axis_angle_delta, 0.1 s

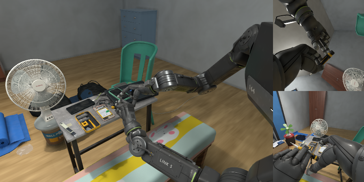R 539 -178 196, 53 34 -77, 67 -72 14, 81, tips 13 -10 103, 19 87 105, 5 86 106, -9 34 55, -18 33 50. L 566 -146 189, 80 -58 -18, 17 51 -84, 11, tips 12 -26 105, 20 -50 105, 5 -49 105, -9 -36 47, -18 -35 42. Camera 416 414 602, 11 -86 -50, -99 -12 0

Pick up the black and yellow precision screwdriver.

right position: 0.0 0.0 0.0; rotation: 0.26 -0.97 0.01 0.2; thumb: 0.0 0.3 0.1; index: 0.1 -0.2 0.0; middle: 0.0 -0.1 0.0; ring: 0.0 0.0 0.0; little: 0.0 0.0 -0.1
left position: 0.0 0.0 0.0; rotation: -0.76 0.65 0.00 0.7; gripper: 0.0; thumb: 0.3 -1.3 -0.3; index: -0.1 0.7 -0.2; middle: 0.0 0.4 -0.2; ring: 0.0 0.1 0.0; little: 0.0 0.0 0.0
